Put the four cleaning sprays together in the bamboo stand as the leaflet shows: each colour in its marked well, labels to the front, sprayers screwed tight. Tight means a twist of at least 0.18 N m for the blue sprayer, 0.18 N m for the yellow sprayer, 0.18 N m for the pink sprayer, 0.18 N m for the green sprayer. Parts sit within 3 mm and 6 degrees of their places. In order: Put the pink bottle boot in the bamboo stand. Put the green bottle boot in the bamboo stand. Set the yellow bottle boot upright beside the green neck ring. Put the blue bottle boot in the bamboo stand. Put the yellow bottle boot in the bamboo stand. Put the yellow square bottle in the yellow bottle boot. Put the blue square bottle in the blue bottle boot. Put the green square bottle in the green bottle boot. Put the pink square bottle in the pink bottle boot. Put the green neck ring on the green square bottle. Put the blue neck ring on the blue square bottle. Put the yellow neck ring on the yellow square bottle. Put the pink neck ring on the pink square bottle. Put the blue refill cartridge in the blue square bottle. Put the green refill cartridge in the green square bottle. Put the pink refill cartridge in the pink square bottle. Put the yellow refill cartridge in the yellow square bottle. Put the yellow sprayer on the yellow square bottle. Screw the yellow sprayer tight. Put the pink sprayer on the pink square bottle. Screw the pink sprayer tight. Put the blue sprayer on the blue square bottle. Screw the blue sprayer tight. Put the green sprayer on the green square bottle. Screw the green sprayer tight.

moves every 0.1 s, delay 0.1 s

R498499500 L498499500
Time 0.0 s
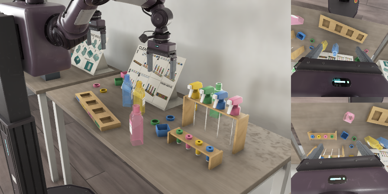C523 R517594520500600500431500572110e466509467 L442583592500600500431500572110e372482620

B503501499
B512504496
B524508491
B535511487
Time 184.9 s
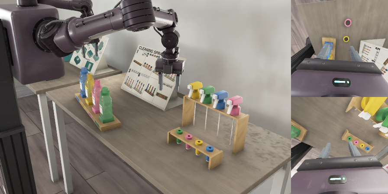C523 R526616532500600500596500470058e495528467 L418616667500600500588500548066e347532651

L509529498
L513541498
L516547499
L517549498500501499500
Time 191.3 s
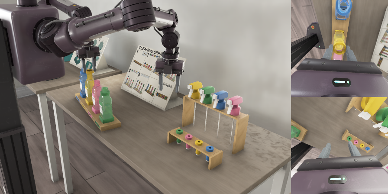C523 R526616532500600500596500470058e495528467 L427621612500600500588500547042e368528650

hold
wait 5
L498501499
L498503498
L498503498
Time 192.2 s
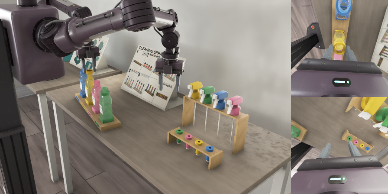C523 R526616532500600500596500470058e495528467 L427622612500600500588500547042e368528650

L499502499
L499503500
L499505500
L499505500
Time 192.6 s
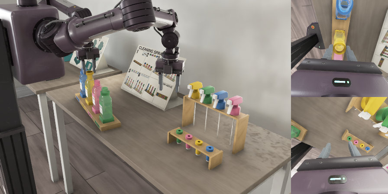C523 R526616532500600500596500470058e495528467 L427624611500600500588500547042e369529650

hold
L498501500
L498500500
hold
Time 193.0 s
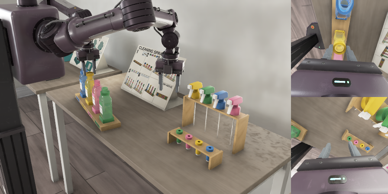C523 R526616532500600500596500470058e495528467 L426625612500600500588500547042e369529650

hold
L499508500
L499517500
L499515500
L499507500
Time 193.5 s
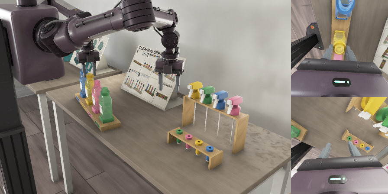C523 R526616532500600500596500470058e495528467 L426629612500600500588500547042e371531651

L498502499
hold
hold
hold
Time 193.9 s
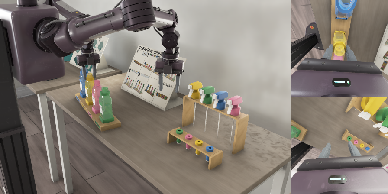C523 R526616532500600500596500470058e495528467 L426631611500600500588500547042e371532651

hold
hold
L499500501
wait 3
L499500500500500500524
hold
hold
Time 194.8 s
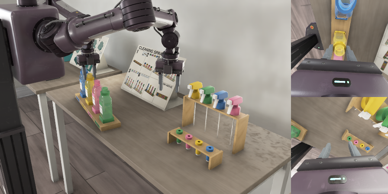C523 R526616532500600500596500470058e495528467 L427631612500600500588500547042e371532651

hold
hold
hold
L498492500
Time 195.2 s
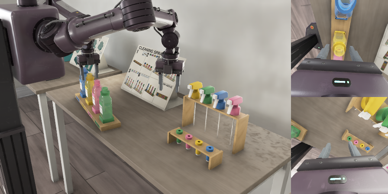C523 R526616532500600500596500470058e495528467 L427631612500600500588500547066e371533651

L499478500e495488497
L501469504e492484496
L505466511e491483496
L510472522e493480494
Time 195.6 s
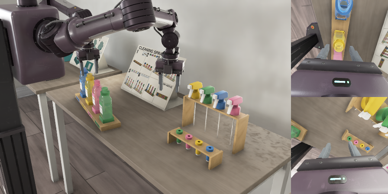C523 R526616532500600500596500470058e495528467 L427621613500600500588500547066e367526650

L515483536e497485494
L516495544e500496498
L514504547e503504501
L510513546e505508503
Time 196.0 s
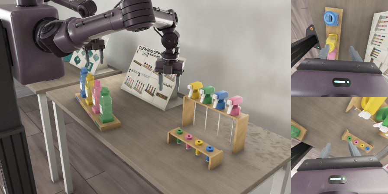C523 R526616532500600500596500470058e495528467 L433615627500600500588500547066e366523648

L505520543e505514505
L501525542
L498527542
L495527541
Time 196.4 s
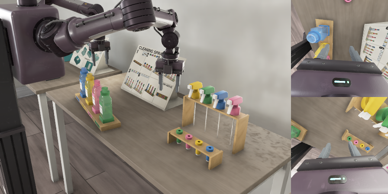C523 R526616532500600500596500470058e495528467 L437623647500600499588501547066e367528650

L492529539e502519505
L490532536e501526506
L488534534e500529506
L486535532e499529505
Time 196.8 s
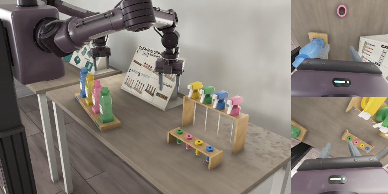C523 R526616532500600500596500470058e495528467 L434636664500600499588501547066e367536653

L484535531
L483535530e503522502
L482534529e503525501
L482531525
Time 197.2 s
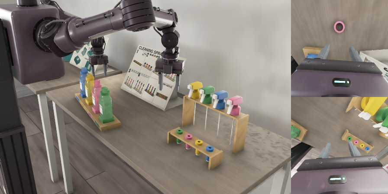C523 R526616532500600500596500470058e495528467 L426655681500600499588501547066e366550654

L484525519
L490515512501501500500
L495508506
L497503502
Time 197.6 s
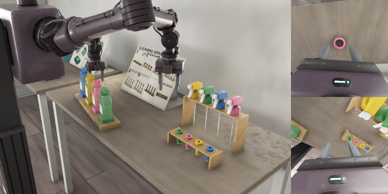C523 R526616532500600500596500470058e495528467 L421665688500600500588501547066e367555654

hold
L499499499
hold
hold
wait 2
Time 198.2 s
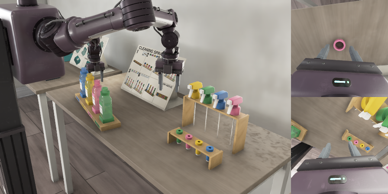C523 R526616532500600500596500470058e495528467 L420665689500600500588500547066e367555654

L500499498
hold
hold
hold
L499505499
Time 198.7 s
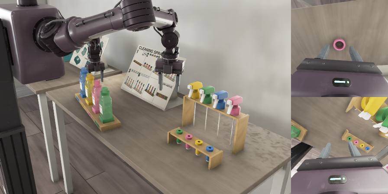C523 R526616532500600500596500470058e495528467 L421665689500600500588500547066e367555654

L499510499500499499500
L499511499
L499509500
L499506499
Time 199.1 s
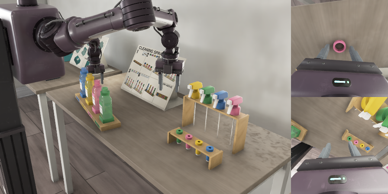C523 R526616532500600500596500470058e495528467 L420670689500600500588500547066e368558654

L499504499
hold
L499500499
hold
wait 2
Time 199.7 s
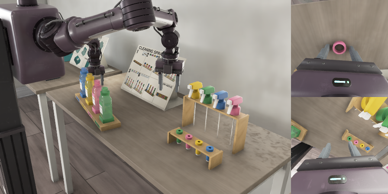C523 R526616532500600500596500470058e495528467 L420671689500600500588500547066e369559654

L499499499500500500471
hold
hold
hold
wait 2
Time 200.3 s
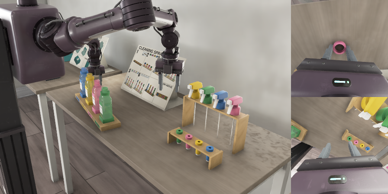C523 R526616532500600500596500470058e495528467 L420671689500600500588500547042e369559654

L500493497
L503481494
L508472486500500500490
L514468475
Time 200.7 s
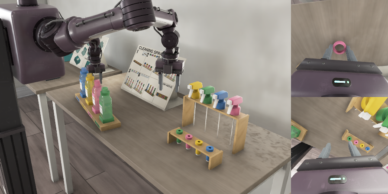C523 R526616532500600500596500470058e495528467 L423664686501600500588499547042e366555654

L517467468
L517466466e503483499
L515466465
L513466464
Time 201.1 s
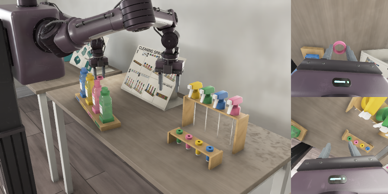C523 R526616532500600500595500470058e495529467 L430649671500600500588499547042e365548654

L511467463
L508467462
L507467462e507481497
L506467462e507476496
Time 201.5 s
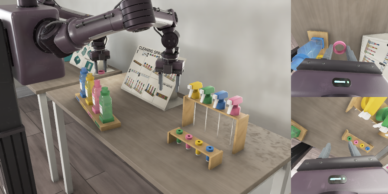C523 R526616532500600500596500470058e495528467 L435635655500600500588499547042e365541654

L505467461e509473494
L503469461e509475493
L502474458e510476492
L501484453e515483492
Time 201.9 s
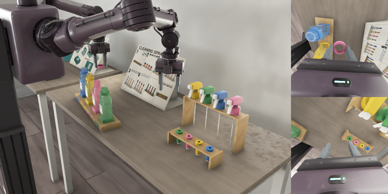C523 R526616532500600500596500470058e495528467 L437622639500600501588499547042e366532652

L501492450e518491494
L501497450e521496494
L501499450e524497493
L500499450
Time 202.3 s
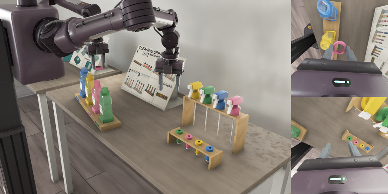C523 R526616532500600500596500470058e495528467 L438619615500600500588500547042e376526648

L501500449
L502501449
L503502456
L503504466
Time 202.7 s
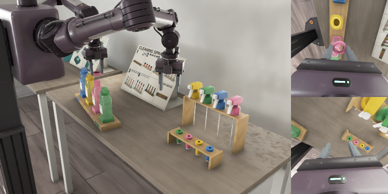C523 R526616532500600500596500470058e495528467 L439620595500600501588500547042e387526644

L502505477e519501490
L500503487e511499493
L499501495
hold
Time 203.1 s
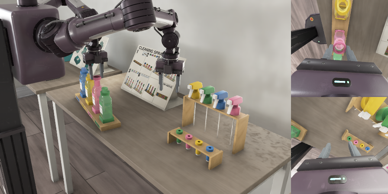C523 R527616532500600500596500470058e495528467 L440621586500600500588500547042e396526639

hold
hold
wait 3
L498500501
hold
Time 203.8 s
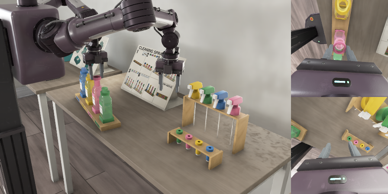C523 R526616532500600500596500470058e495528467 L441621586500600500588500547042e396526639

hold
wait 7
L498501499
L499502499
L499504500
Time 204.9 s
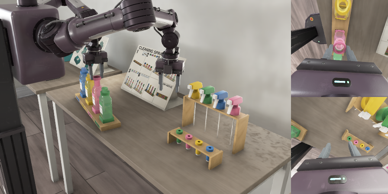C523 R526616532500600500596500470058e495528467 L440622586500600500588500547042e396526639

L499505500
L498505500
L498504500
L498502500
